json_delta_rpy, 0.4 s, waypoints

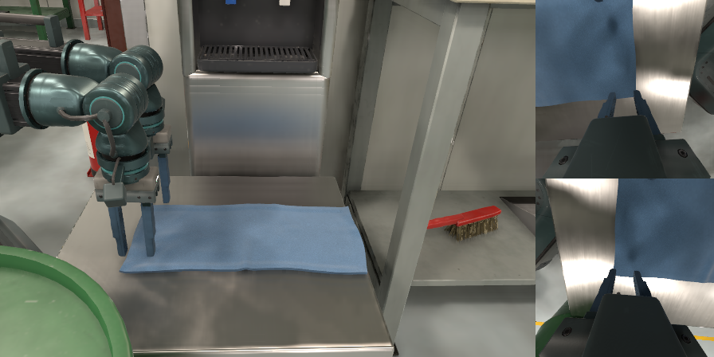R 299 -487 469, -2 2 -100, 70 -71 -3, 32. L 403 -383 469, 0 0 -100, -71 71 0, 32. Camera 56 -971 909, 64 57 -52, 68 -74 3

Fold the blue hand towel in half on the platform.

{"right": {"position": {"x": -0.1, "y": -0.1, "z": -26.3}, "rotation": {"roll": -0.1, "pitch": -0.1, "yaw": 0.0}}, "left": {"position": {"x": -0.2, "y": 0.4, "z": -26.3}}}
